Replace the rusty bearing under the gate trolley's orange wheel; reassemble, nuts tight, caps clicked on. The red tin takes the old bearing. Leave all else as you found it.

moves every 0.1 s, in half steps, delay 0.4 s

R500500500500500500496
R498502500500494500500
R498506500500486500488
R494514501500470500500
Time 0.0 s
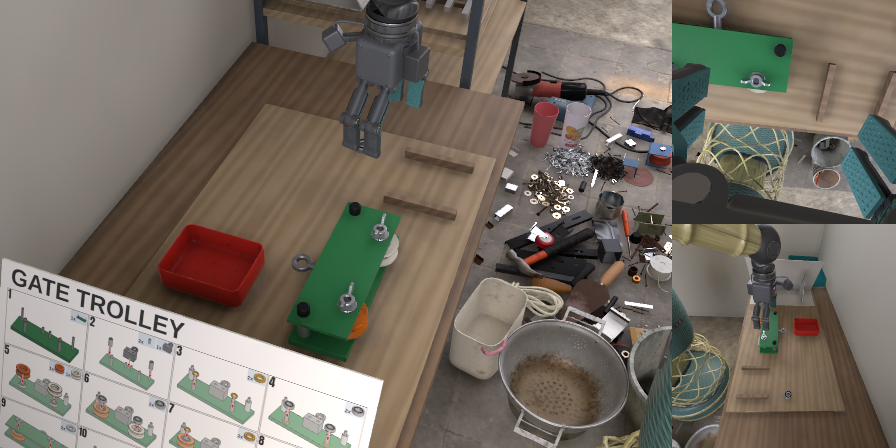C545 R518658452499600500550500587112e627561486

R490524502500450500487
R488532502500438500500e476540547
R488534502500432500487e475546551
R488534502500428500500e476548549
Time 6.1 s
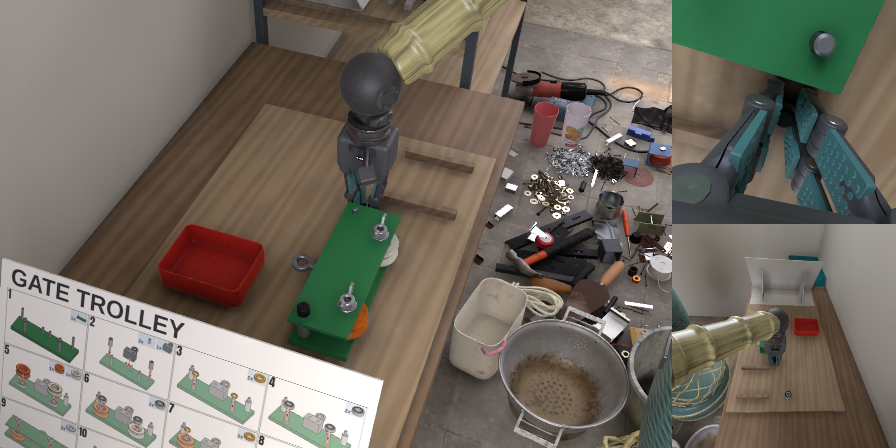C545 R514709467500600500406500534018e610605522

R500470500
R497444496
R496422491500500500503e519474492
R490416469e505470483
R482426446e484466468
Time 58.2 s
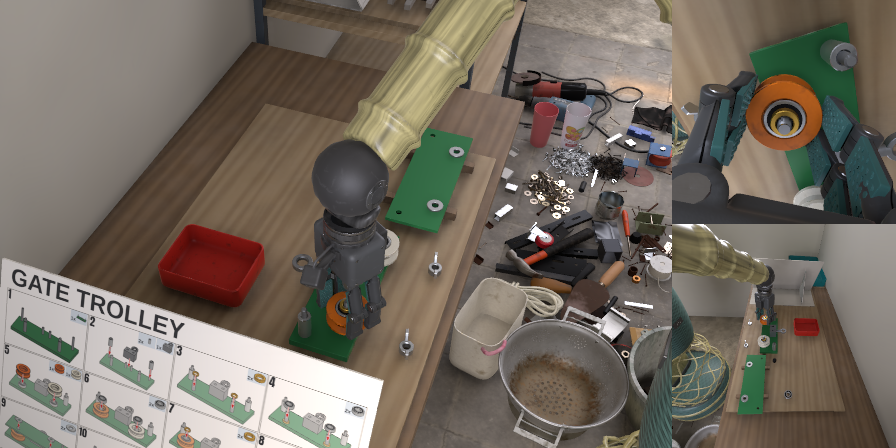C545 R507700408500600499449501586054e583585480

R500488500500448500500
R500488502498400500500e491546573
R500488500498390500500e488554579
R500490500500390500500e489556571
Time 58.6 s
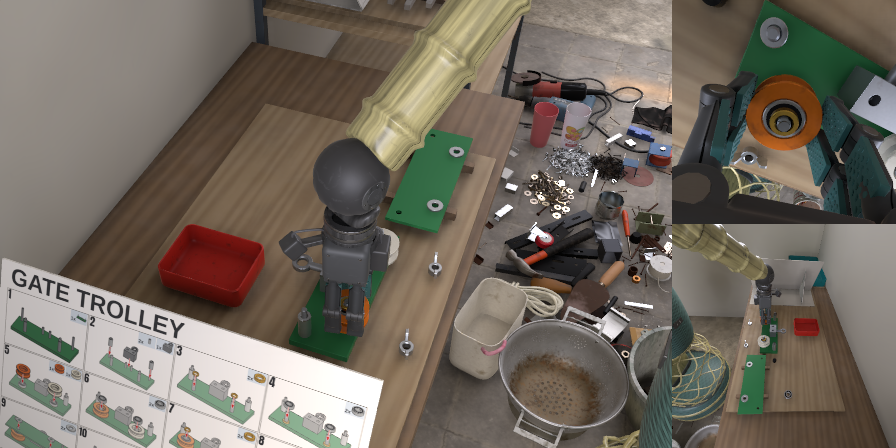C545 R507699408500600500518500598054e587573465

R500492498500390500500e487556563
R502496498500390500500e486558557
R502498500500394500500
R500498500500428498500
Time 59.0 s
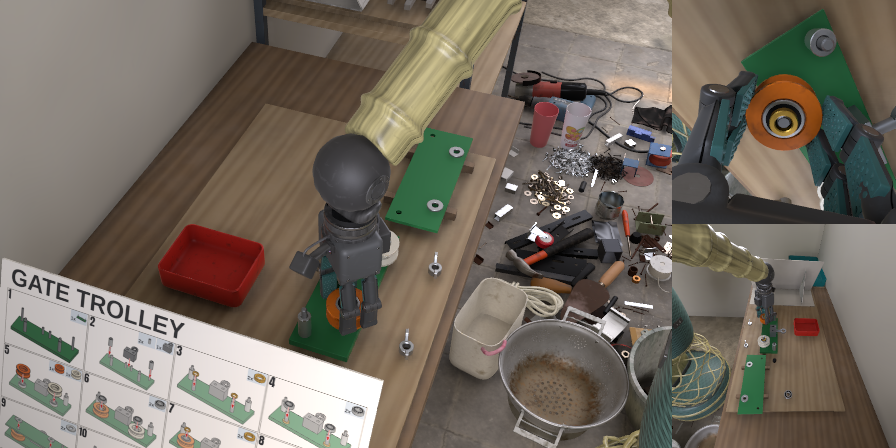C545 R507698408500600500452500588054e585580477

R500498500500470498500
hold
hold
R500488500
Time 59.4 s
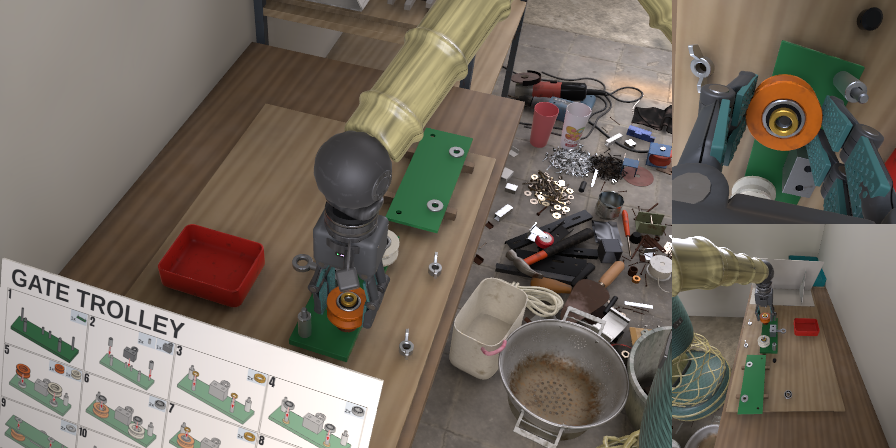C545 R507697408500600500403500524054e582594490

R500474500
R504460499500502500500e515488505
R511454502e522486510
R531466513500504500500e534482518
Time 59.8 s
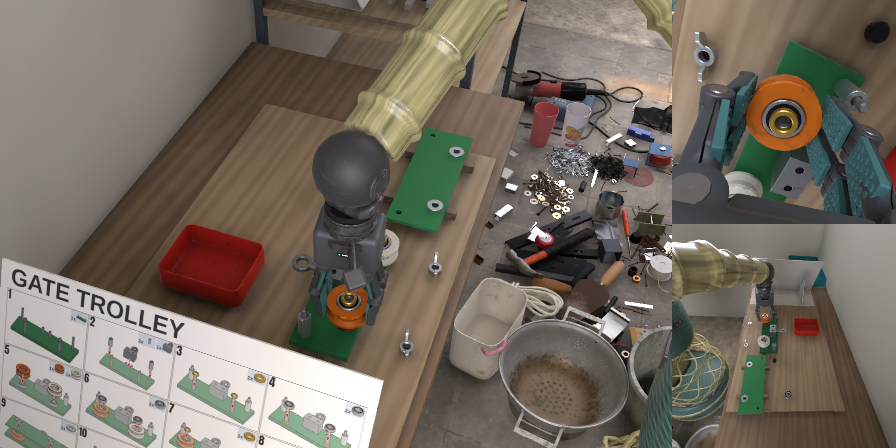C545 R507696408500600500402500521054e582594490

R557486522500506500500
R573508529500508500500
R579530530500508500500
R574550527500508500500e535502534
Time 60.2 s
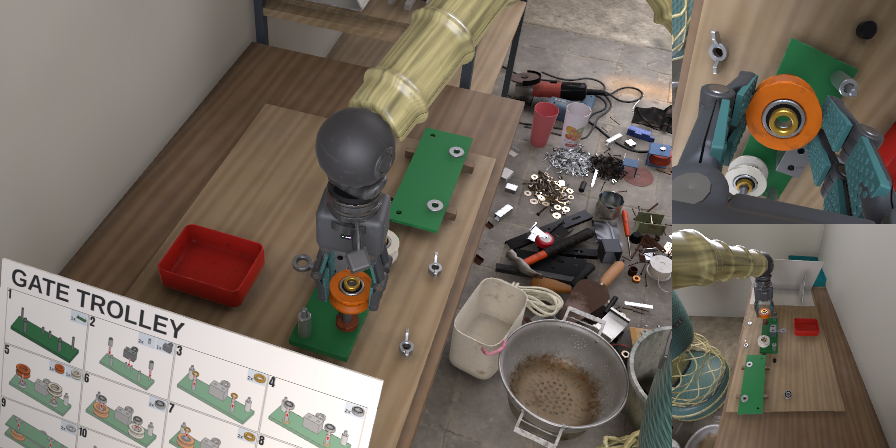C545 R508688409500600500403500523054e585591491

R563562523500508498500e520512529
R542564517500508498500e501516516
R522560508500506498500
R509544502
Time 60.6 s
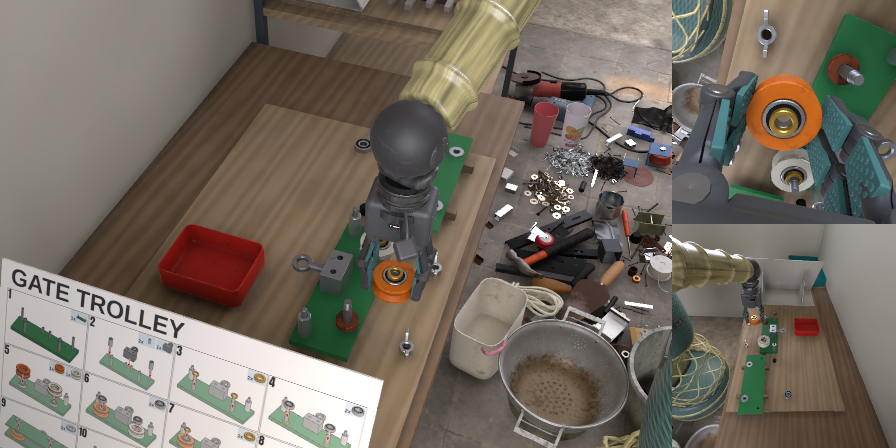C545 R526694416499600500404499529054e597588500

R502526500
R502510500
hold
hold
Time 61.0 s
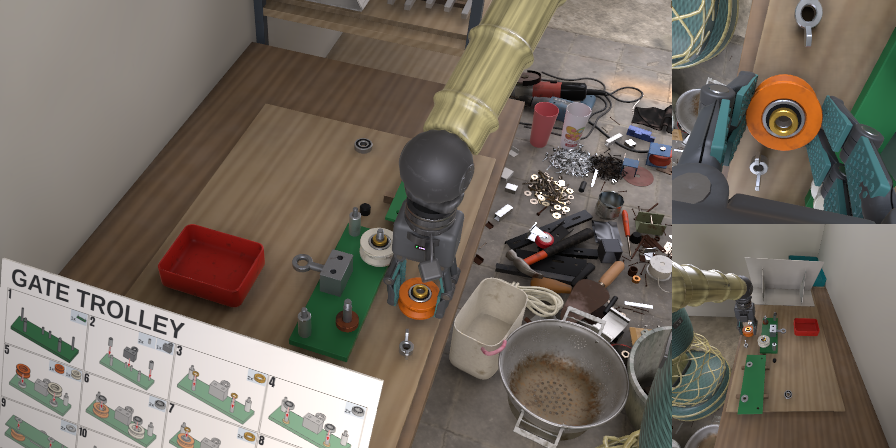C545 R532706418500600500406500533054e596591502

R500502500500500500513
hold
hold
hold
R500496500
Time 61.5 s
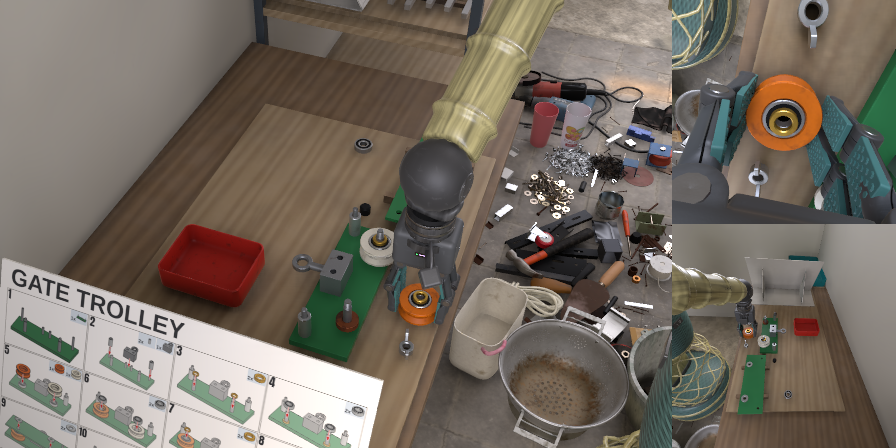C545 R532708418500600500406500533054e595591502

R500484500500502500500
R498468498500506500493
R487442494502512500500e517478493
R472424489502518500488e516472485
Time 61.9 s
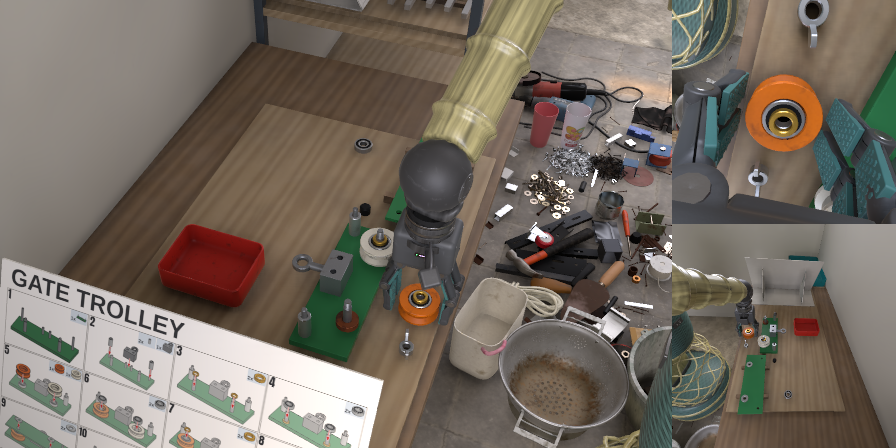C545 R532708418500600500406500533067e595591502

R447432479500522500500e494476469
R425454469500524500483e467486453
R412484463500522500500e446500447
R414506465500520500500e438510448
